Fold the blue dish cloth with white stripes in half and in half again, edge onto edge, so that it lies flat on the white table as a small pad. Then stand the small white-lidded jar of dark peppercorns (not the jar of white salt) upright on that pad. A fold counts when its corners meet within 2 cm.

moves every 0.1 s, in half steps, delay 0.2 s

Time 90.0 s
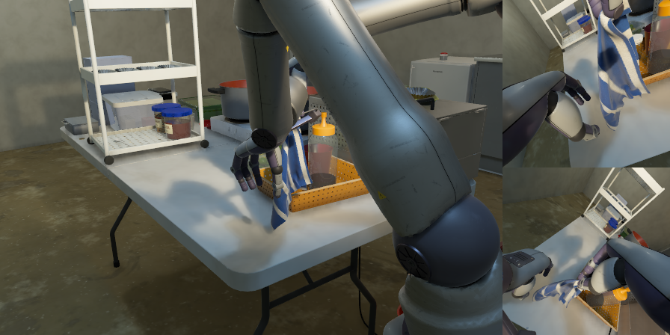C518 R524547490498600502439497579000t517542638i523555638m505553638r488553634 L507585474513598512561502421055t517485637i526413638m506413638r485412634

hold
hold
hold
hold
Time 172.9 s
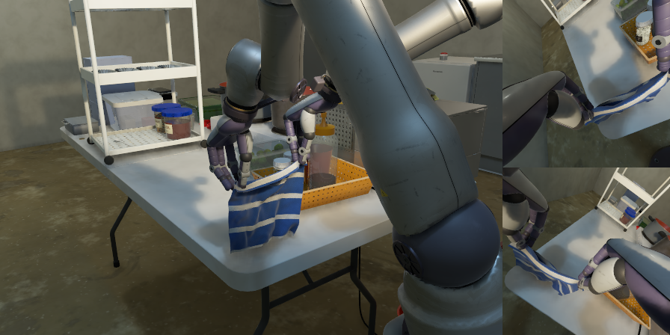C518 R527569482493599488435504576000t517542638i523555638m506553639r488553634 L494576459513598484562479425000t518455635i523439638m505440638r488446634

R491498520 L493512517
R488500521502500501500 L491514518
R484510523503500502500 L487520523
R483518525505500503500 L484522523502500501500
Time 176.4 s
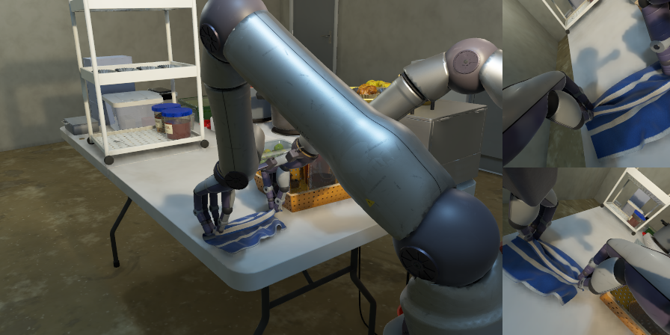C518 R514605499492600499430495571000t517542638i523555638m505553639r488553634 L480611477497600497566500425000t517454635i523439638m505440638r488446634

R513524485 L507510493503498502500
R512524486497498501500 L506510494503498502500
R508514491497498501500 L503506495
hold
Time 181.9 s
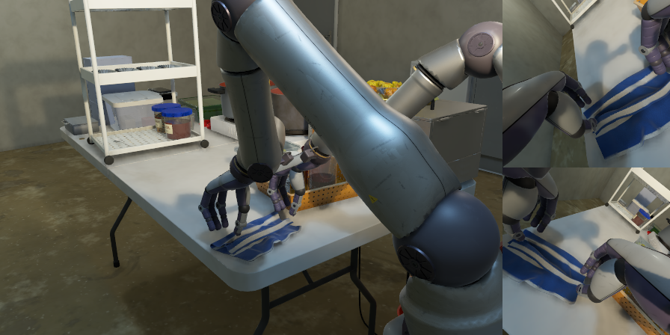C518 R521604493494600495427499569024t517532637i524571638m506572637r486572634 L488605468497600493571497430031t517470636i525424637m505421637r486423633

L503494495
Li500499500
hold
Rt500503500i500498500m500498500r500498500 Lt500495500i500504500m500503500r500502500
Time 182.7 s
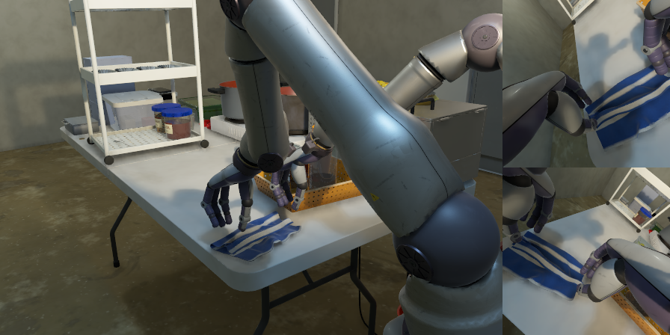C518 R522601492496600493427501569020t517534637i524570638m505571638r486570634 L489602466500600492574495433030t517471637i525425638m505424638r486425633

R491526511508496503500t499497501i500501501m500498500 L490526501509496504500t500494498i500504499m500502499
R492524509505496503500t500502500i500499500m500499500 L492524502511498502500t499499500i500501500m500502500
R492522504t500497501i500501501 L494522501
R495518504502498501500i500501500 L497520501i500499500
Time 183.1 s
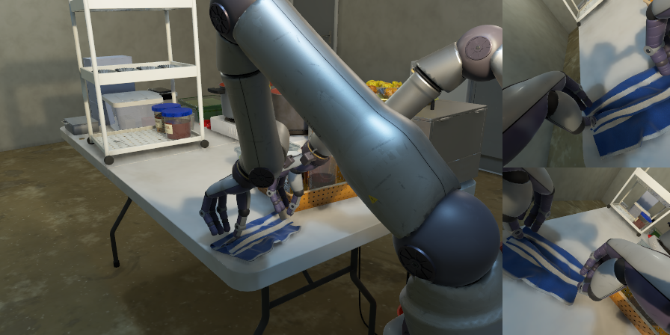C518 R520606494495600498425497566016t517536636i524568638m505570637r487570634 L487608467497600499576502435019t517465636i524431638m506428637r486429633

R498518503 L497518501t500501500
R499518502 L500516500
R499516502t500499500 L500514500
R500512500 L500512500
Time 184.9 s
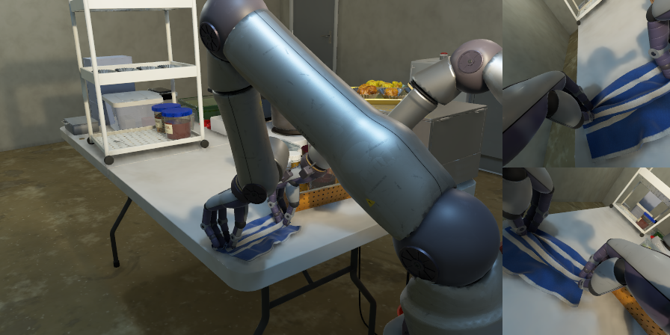C518 R519613495494600499424496565001t517543637i523560638m505561637r487560634 L486614467497600501576503435001t517457637i523439638m506440638r487437633

Rt500508499m500495500 Lt500492499i499506499m500506499r500504500
Rt500504499i500496499m500494500 Lt500493498i500504499m500503498r501506500
Rt500508497i500494498m500498499r500499500 Lt501486496i499508498m500506497
Rt501515495i499490496m500496497 Lt501480493i499511496m500508496
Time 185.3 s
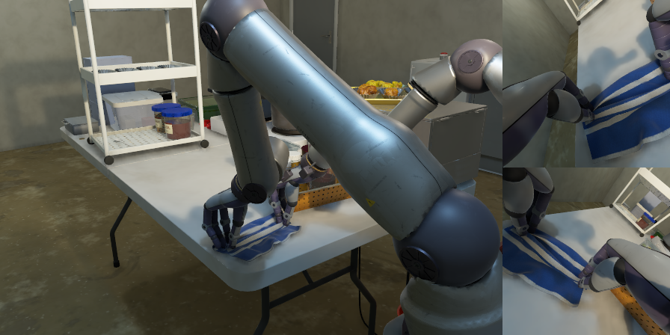C518 R519613495494600499424496565000t516544639i523558639m505558638r488554634 L486614468497600501576503435000t516457639i523442639m506443640r488443633

Rt502521493i499487495m500495496 Lt502476492i499513495m500509496
Rt502523492i499486495m500494497 Li499513495
hold
hold
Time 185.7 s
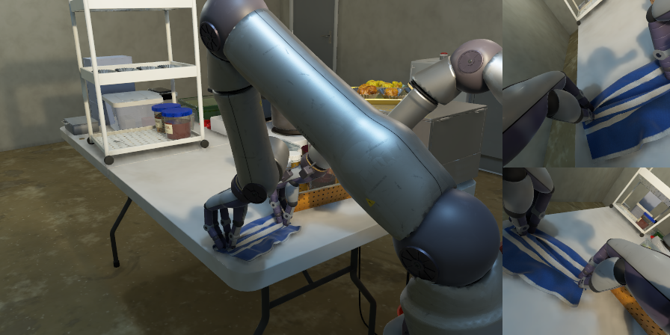C518 R519613495494600499424496565000t516544638i523558639m505557638r488553634 L487614468497600501576503435000t516456639i523442639m505443640r488447633

hold
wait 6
R502500497 L504500498
R507500493 L509500494
R511498491 L511500491
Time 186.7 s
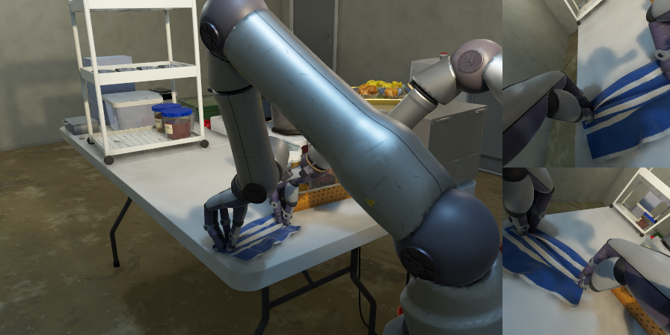C518 R519613495494600499424496565000t516544638i523557639m506557638r488553634 L487614467497600501576503435000t516456639i523442639m505443640r488447633

R512498489 L512500489
R513498487 L512500489
R512500489 L511498491
L506498494
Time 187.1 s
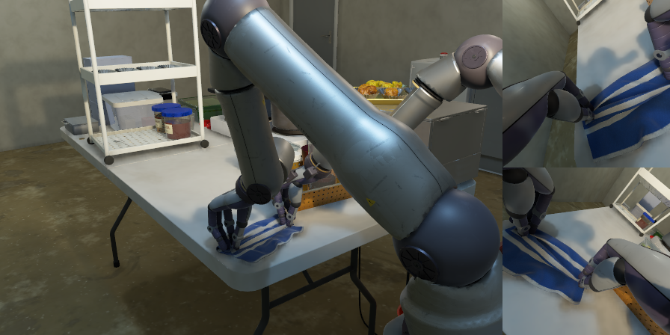C518 R521612492494600499424496565000t516544638i523557639m505557638r488553634 L489614465497600501576503435000t517456639i523442639m505443640r488447633

R503500499
hold
hold
R497488501499502502500t502525491i499485494m500493497 L498494503t502475490i499515494m500510495
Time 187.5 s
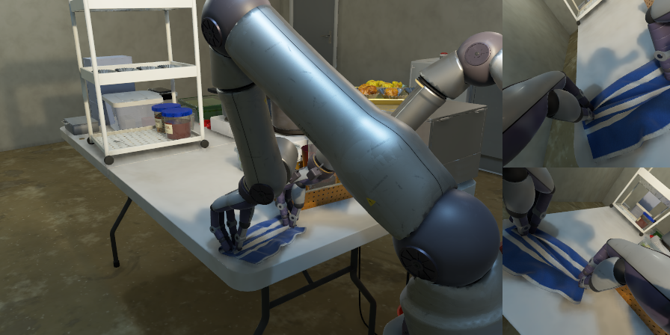C518 R523612491494600499424496565000t516544638i523557639m506557638r488553634 L490613464497600501576503435000t517456639i523442639m506443640r488447633

R497478501t503529489i499482493m500492496 L497486508497504498500t503471488i499517493m500511494
R497474501499502502500t503530488 L497482508t503470488i499518493
R496476502 L496482507498504496500
R495476504500504500500 L494484508498506496500
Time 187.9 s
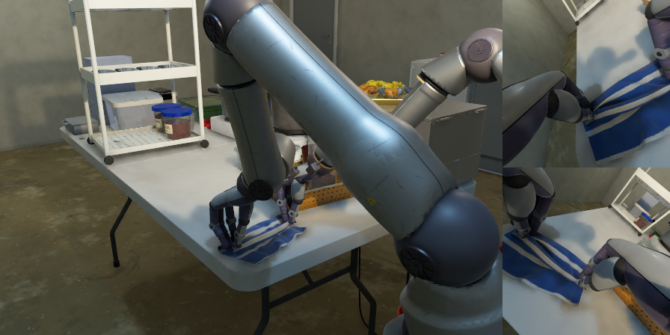C518 R522609492493600499425496566000t516545638i523557639m505557639r488553634 L490611465498600499575501434000t517456638i523442639m505443639r488447633

R494474506500504500500 L492482512497506498500
R493474507499504502500 L491482513495504497500
R491474511498506503500 L490482515496504495500
R487472513499506502500 L489484517496506495500
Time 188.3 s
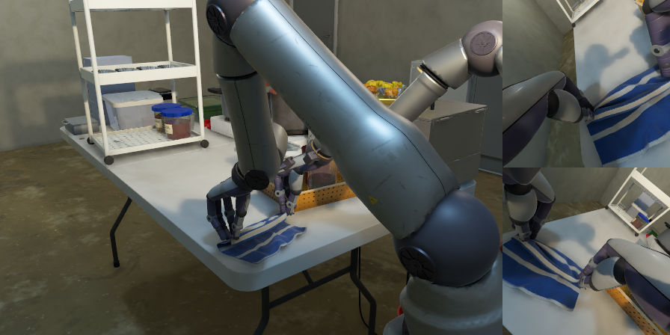C518 R521604493492600498426496567000t516545638i523557639m505557639r488553634 L489608467500600497572498431000t517456639i523442639m505443639r488447633

R487472513499506502500 L486482517495506497500
R487476515499506502500 L486484517495506497500
R486476517501506503500 L488486518498506496500
R486480517501506503500 L488488518498506499500
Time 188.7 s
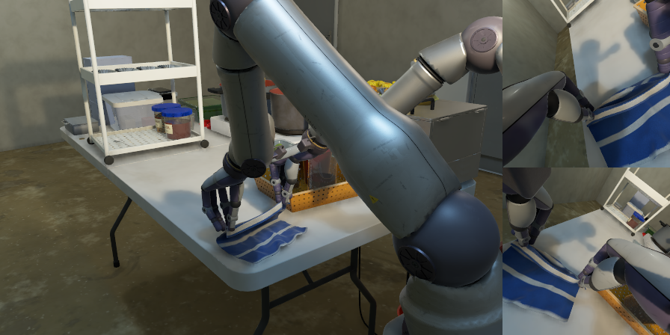C518 R518598495490599497430495571000t516545638i523557639m505557639r488553634 L486604471503600493569493428000t517456639i523442639m505443639r488447633

R486482517499508502500 L488490518497508501500
R486484517499508502500 L489494517497508501500
R487486515499506502500 L490496515497506501500
R492492512500504500500 L493498510
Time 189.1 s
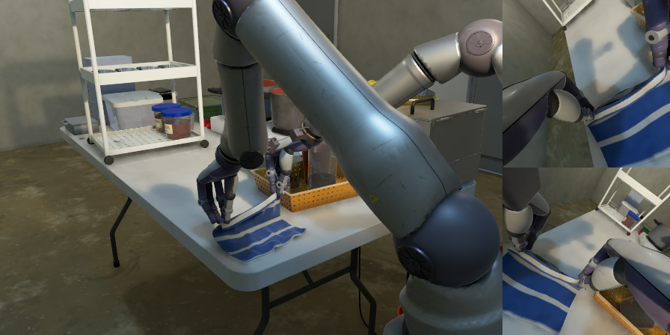C518 R515593499488599496433495574000t516545638i523557639m506557639r488553634 L483602475504600491565491425000t517456638i523442639m505443639r488447633

L498498503500502500500
hold
L500500500
R500502500 L500502500
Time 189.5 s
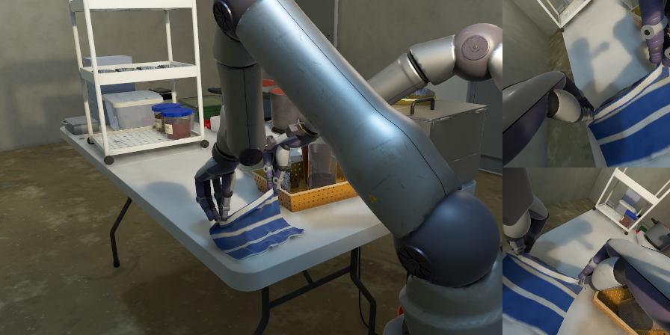C518 R514592501488599496435495576000t516545638i523557639m505557639r488553634 L482601476504599490563490423000t517456638i523442639m506443639r488447633

R503508495 L502508497500498500500
R506516492501498498500 L504516493502498501500
R508518488 L504518491502498501500
R510520485501498498500 L504518491502498501500
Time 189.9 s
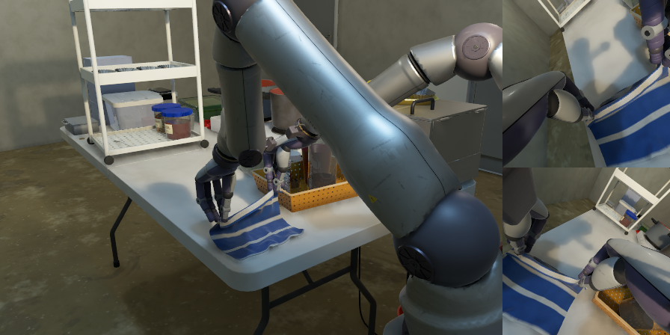C518 R514593500488599497435495576000t516545638i523557639m505557639r488553634 L483602476504599490564490424000t517456638i523442639m505443639r488447633

R514522483501496498500 L505518489502498504500
R517528478501496498500 L509518487502498504500
R518528473501496498500 L510516485503496502500
R518526473499496497500 L510514485503496502500
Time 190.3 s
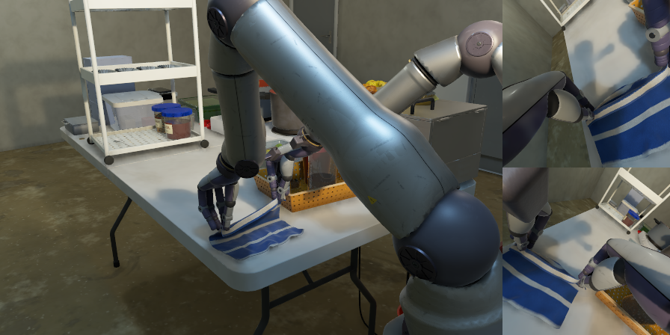C518 R517598497490599498433495574000t516545638i523557639m505557639r488553634 L484606473502600492565493424000t517456638i523442639m505443639r488447633

R518526476498496499500 L508514484503498502500
R517528478 L509514487503500502500
R517528478499498502500 L509512487503500502500
R516526480 L508512488503498502500
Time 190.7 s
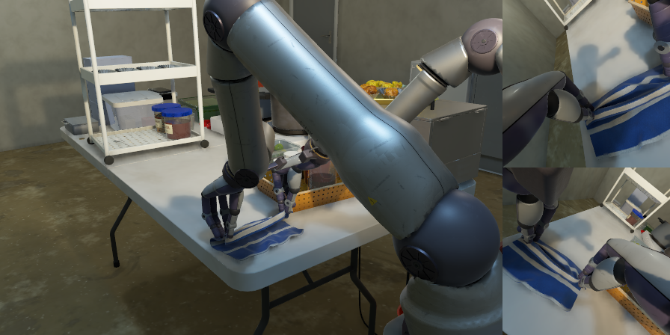C518 R521604491491600498431495572000t516545638i523557639m506557639r488553634 L486609470500600495567496426000t517456638i523442639m506443639r488447633

R517526482498498499500 L508512488503498502500
R514526483498498499500 L508512488503498502500
R509516487
hold
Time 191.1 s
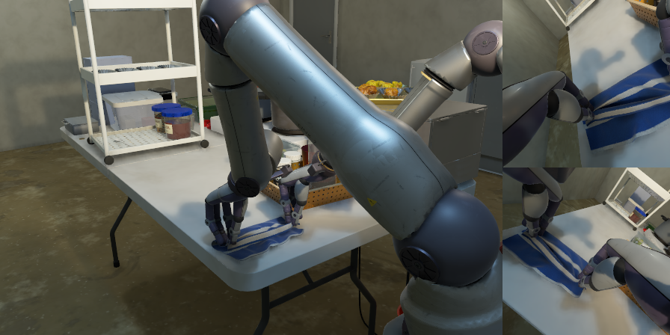C518 R524610487491600498430495571000t516545638i523557639m506557639r488553634 L487612468498600497567499426000t517456638i523442639m506443639r488447633

hold
hold
R499506502498500496500 L500504500
R498510503494500491500 L500510500
R499510502492500490500 L500512500503500499500
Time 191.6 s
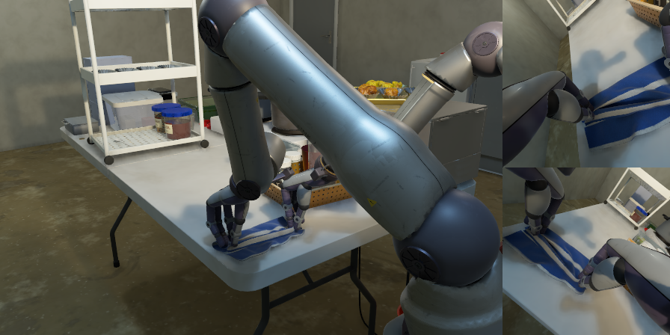C518 R525611486491600498430495571000t516545638i523557639m505557639r488553634 L488613467498600498568500426000t517456638i523442639m505443639r488447633

R499508502496500492500 L500510500
R498506499497500493500 L501510498501500498500
R499506497
R500508500499500497500
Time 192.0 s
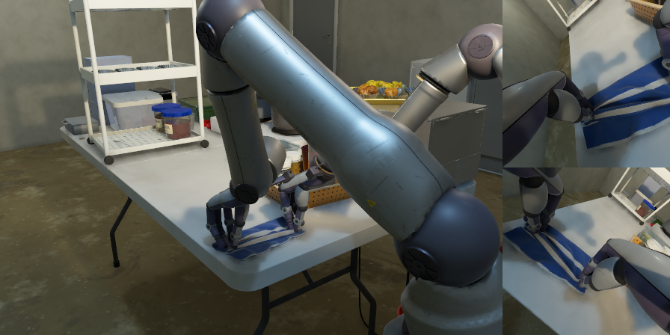C518 R525613486497600493430503571000t516545638i523557639m505557639r488553634 L488614467498600499568501426000t517456638i523442639m505443639r488447633

L501510498
hold
hold
R502506497t503526489i499484493m500494496r500501500 L502510497t502473489i499515494m500508495r500499500
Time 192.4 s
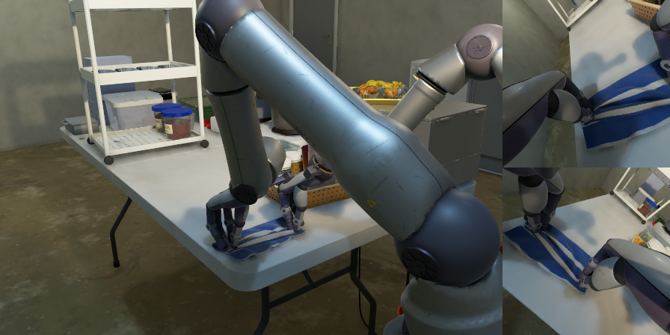C518 R525613486499600492430505571000t516545638i523557639m506556638r488553634 L488614467498600500568501426000t517456638i523442639m505444639r488447633

R505506496t502512495i500497499m500502498r499508500 L503510495t501488494i500505497m500500497r499492501
R505506496t501495498i501507499m500510499r499511500 L504510493t500508499i501493500m500489500r499484502
R505506496t500490499i501512500m500512500r499514500 L506508492t500509499i501489500m500489499r499488500
R506504494t500487499i501512499m500512501r499510500 L507508493t500514500i501486500m500488500r499493499
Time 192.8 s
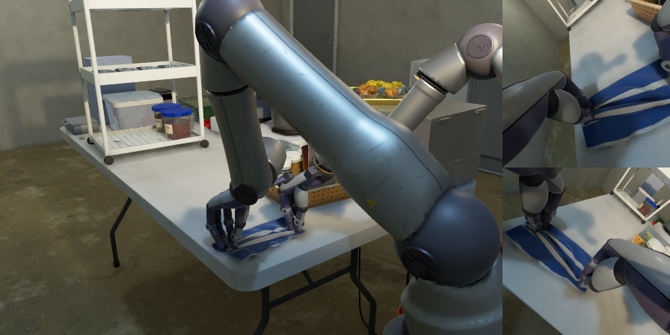C518 R525613485499600492430505571000t516545638i523558639m505558637r488557634 L488614467498600500568501427000t517455638i523441639m506442638r488442634

R506504494t500491500i501511499m500509502 L507508493t500512500i501489499m500491500r500496499
R505504496t500497500m500507502 L504506493t500511500i501492499m500494500
R503504495i500504499m500506502 L504506493t500509500i501495499m500496500
R502504497i500499500m500506502 Lt500503500i500497500r500501500
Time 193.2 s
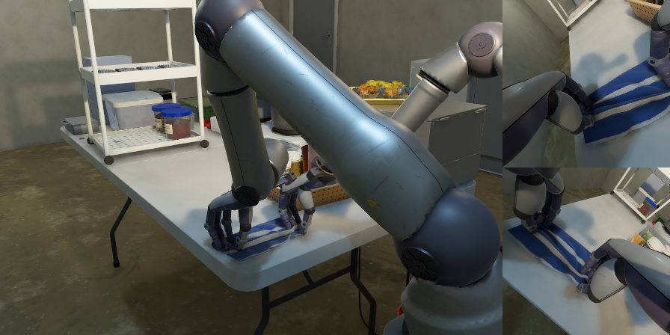C518 R526613484499600492430505571020t516533636i524571638m505568637r487569634 L489614466498600500568501426019t517465636i524429638m506429637r487431634

Ri500497500 Lt501491499i500504500m500502500r500502500
Ri500496501 Lt501481496i499510498m500505499
Rm500504502 Lt502477493i499513497m500507498
hold
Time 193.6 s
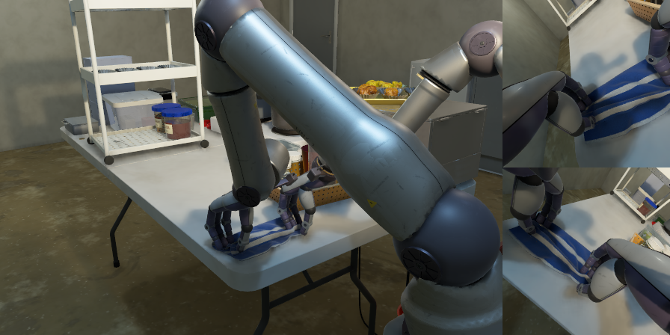C518 R526613484499600492430505571021t516533637i524571637m505570637r487570634 L489615465498600500568501426019t517464635i524428637m505428637r487432634

Rm500504503 Lt501494498r500501500
Rm500503503 Lt500498500i500503499m500501500
Lt500502501i500501500m500500501r500502500
L501504498502500501500t500506503i500499501m500499502
L501506498505500503500t500507503i500498501
Lt499507502i500497501r500501500
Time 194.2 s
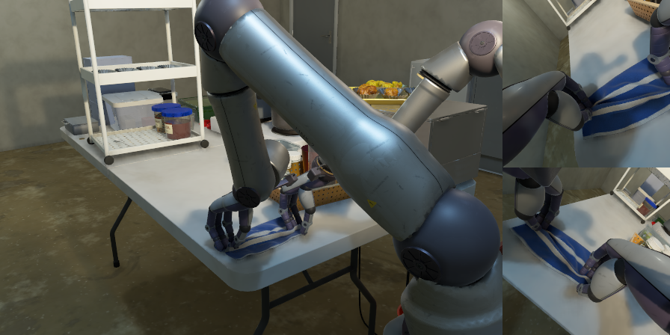C518 R526613484499600493430505571020t516533637i524569638m506570638r487570634 L490615465498600500568501426000t518450632i524435636m505434636r487433634

L501508498502500501500t499506502i500497501r500502500
Lt499506502m500498501
Lt499506502i500498501
Li500498501
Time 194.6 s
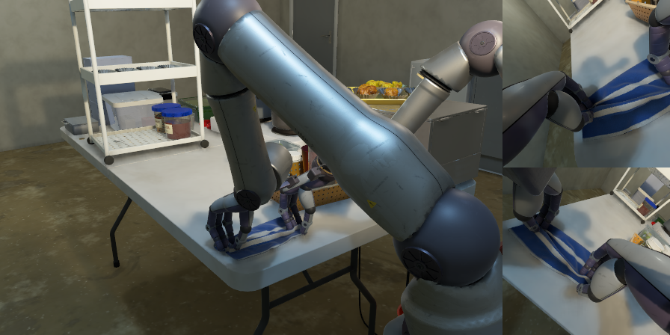C518 R526613484499600493430504571020t516533637i524569638m505570638r487570634 L489615465496600503568505427005t517455634i524433636m505434636r487435634

L502508497498500499500t499509502i500497501m500496501r500497500
L503508495t499514503i501493501m500492502r499491500
L505508496t499518503i501490501m500489501r499488500
Rm500503501 L506508494497500498500t500517502i501491500r499490500
L506510494t500518502m500493500r499493500
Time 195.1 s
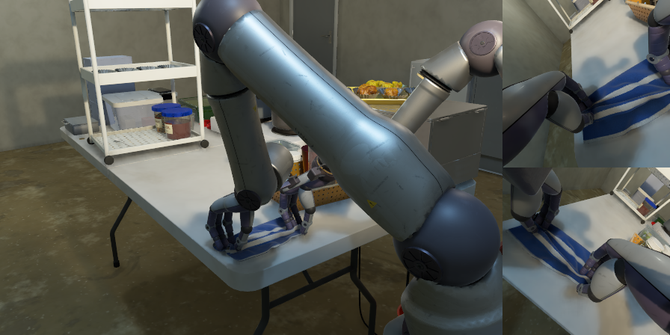C518 R526613484499600493430504571020t516533637i524569638m506570638r487570634 L490615465496600503568505427015t517460635i524429638m506429637r487430634

L506510494t500517502i500498500r500497500
Lt500516501m500499500
Lt500515501
Lt501513501m500501500
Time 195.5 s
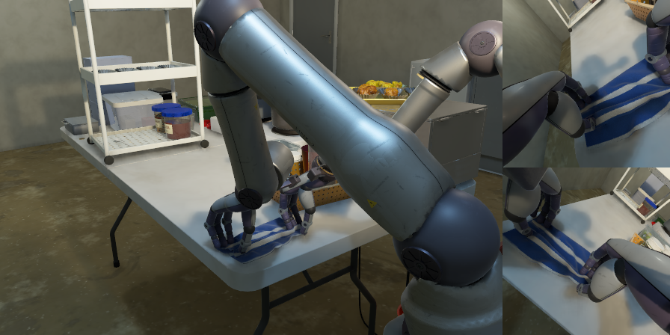C518 R526613484499600493430505571020t516533637i524569638m505570638r487570634 L490614464497600501568503427034t516471636i525422638m505421638r486421634

Lt501502501i500501500r500503500
Lt501490500i500506499m500502500r500505500
L500510500t502481497i499510498m500504499
L496510507t502479495i499511497m500505498
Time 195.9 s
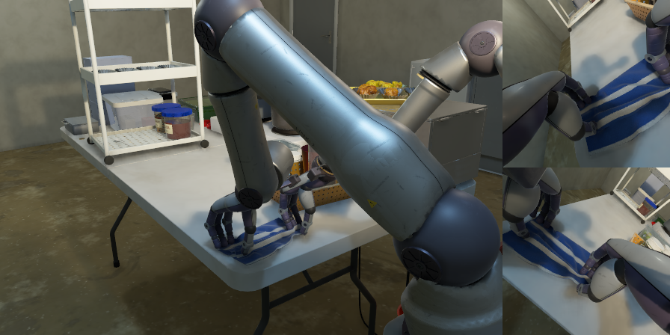C518 R526613484499600493430505571020t516533637i524569638m506570638r487570634 L490614464497600501568503427038t516476636i525422638m506422638r486423634

L489510512t501488498i500506499m500505499r500502500
L487506515t500500501i500501501m500502501r500503500
L488504518t500506503i500497502r500504500
L488506518m500499502r500504500
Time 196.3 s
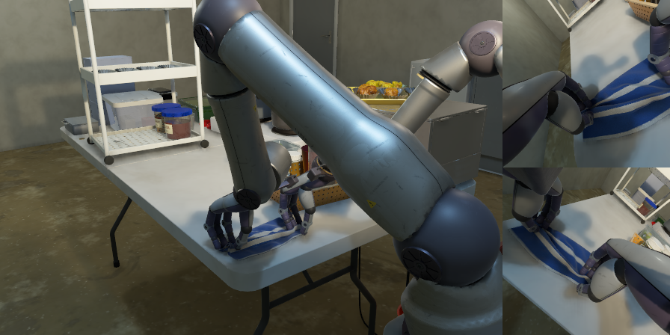C518 R526613484499600493430505571020t516533637i524569638m505570638r487570634 L489615466497600501568503427009t518457633i524434635m505429635r486427634

L491502513t500505502r500504500
L496494507t500504502
L501482498498500499500r500502500
L506472492496500499500t500502501
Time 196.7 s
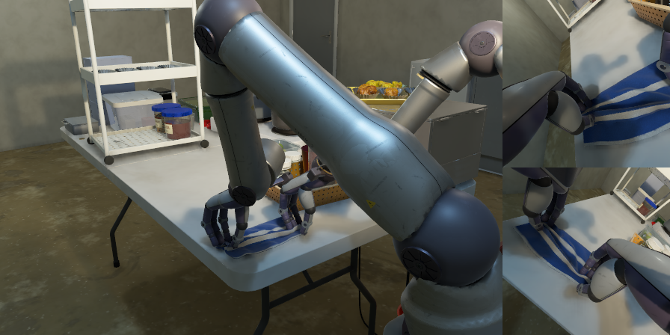C518 R526613484499600493430505571020t516533637i524569638m506570638r487570634 L487615469497600501568503427017t517463635i524431637m505429637r487432634

L512470486496500499500t500505501i500496501m500498501r499493500
L516470480494500498500t500510501i501491501m500493501r499488500
L515480481t500509500m500493500r499491500
L507492490r500495500
